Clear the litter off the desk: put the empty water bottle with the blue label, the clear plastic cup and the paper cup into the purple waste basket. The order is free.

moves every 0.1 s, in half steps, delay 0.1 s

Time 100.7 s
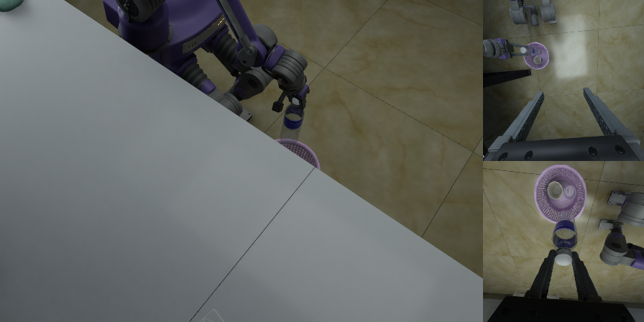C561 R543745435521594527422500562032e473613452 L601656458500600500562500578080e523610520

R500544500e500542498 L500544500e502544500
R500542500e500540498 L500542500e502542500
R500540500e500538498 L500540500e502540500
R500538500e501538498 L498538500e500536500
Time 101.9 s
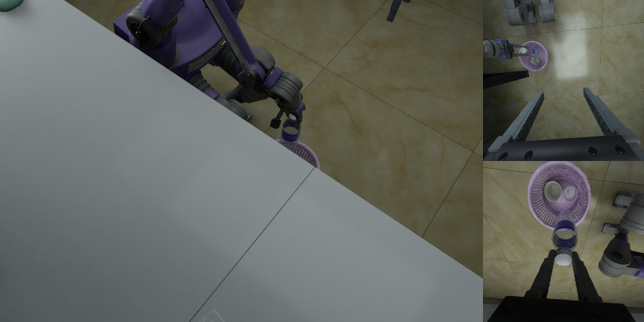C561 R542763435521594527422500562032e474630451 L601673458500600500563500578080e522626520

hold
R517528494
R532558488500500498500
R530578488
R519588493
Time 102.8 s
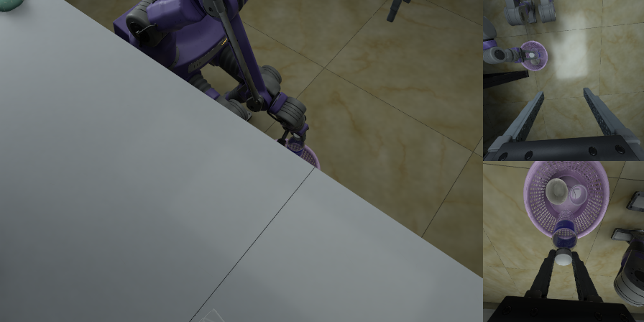C561 R549792433522594527422501562032e493654440 L601673458500600500562500578080e522626520

R500594500
R500588500
R500578500
R500568498500500500518
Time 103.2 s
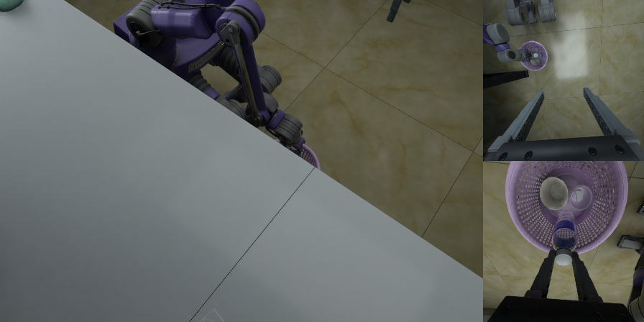C561 R549812433522594527422501562032e501672435 L601673458500600500563500578080e522626520

R500554498
R500542500
R498524500
hold
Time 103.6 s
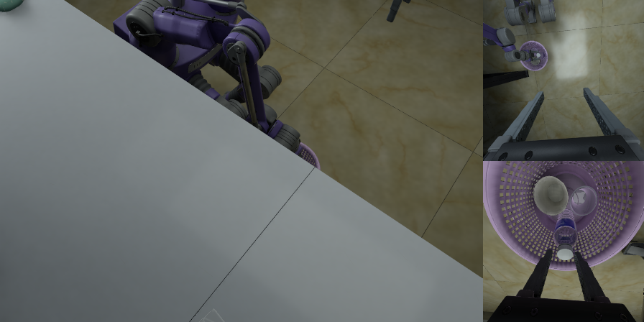C561 R549823433522594527422501562050e503681434 L601673458500600500563500578080e522626520

hold
hold
hold
hold
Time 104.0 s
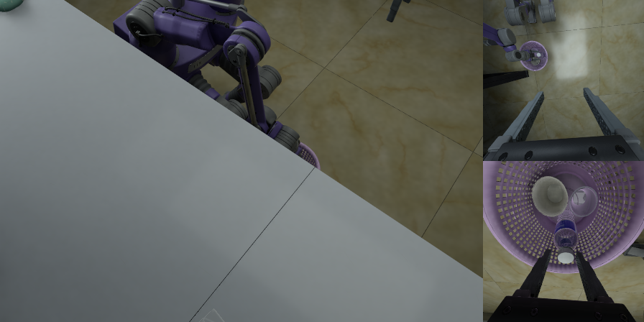C561 R548824433522594527422501562050e503681434 L601673458500600500563500578080e522626520

hold
R502464500
R502426500
R500406500
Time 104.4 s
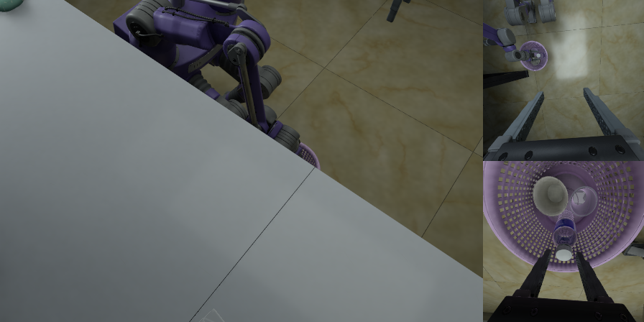C561 R549818433522594527422501562050e501673435 L601673458500600500563500578080e522626520

R500398500500500500530
R500394502
R500394502
R500394500
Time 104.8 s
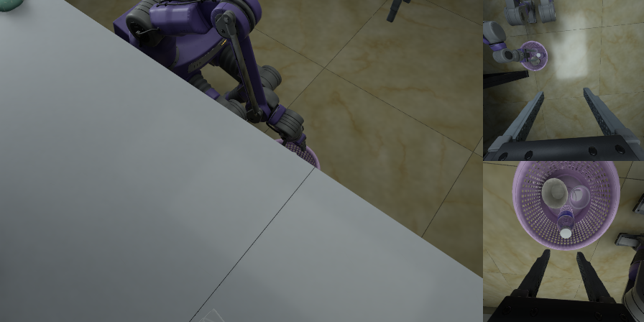C561 R549795433522594526422500562068e492652440 L601673458500600500562500578080e522626520

R498394500
R491400504
R484408508
R476426510
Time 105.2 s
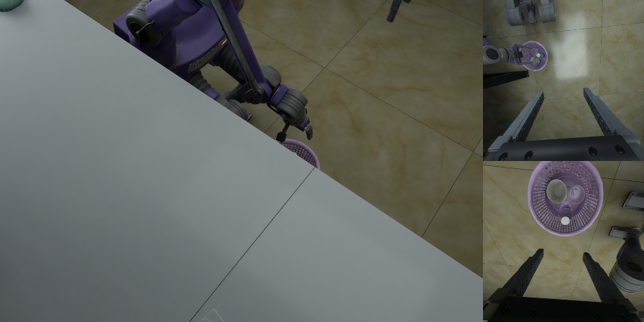C561 R547773434522594526422500562080e480636448 L601673458500600500563500578080e522626520

R472446511
R481470507
R495490503500500502500
hold
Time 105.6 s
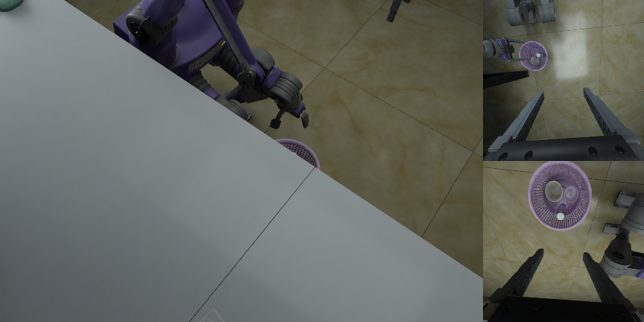C561 R542763436522594526422500562080e473630451 L601673458500600500562500578080e522626520

hold
hold
hold
hold
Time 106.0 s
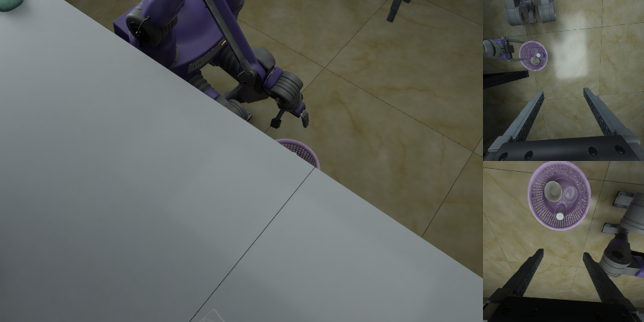C561 R543763436521594527422500562080e474630451 L601673458500600500563500578080e522626520

hold
hold
hold
hold
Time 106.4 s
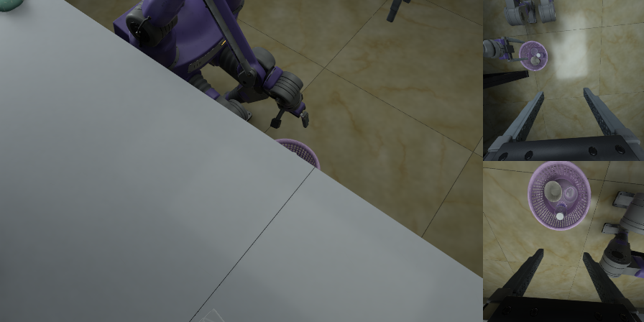C561 R543763436521594527422500562080e474630451 L601673458500600500563500578080e522626520

hold
hold
hold
hold
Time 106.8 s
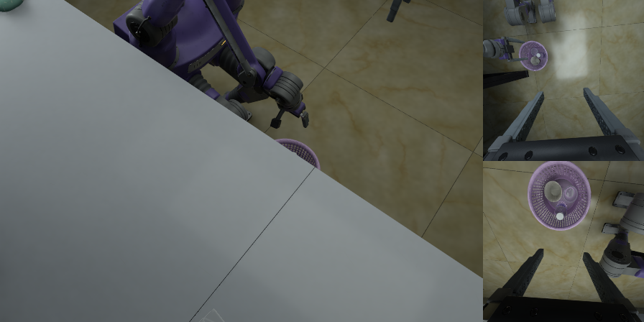C561 R543763436521594527422500562080e474630451 L601673458500600500563500578080e522626520

done
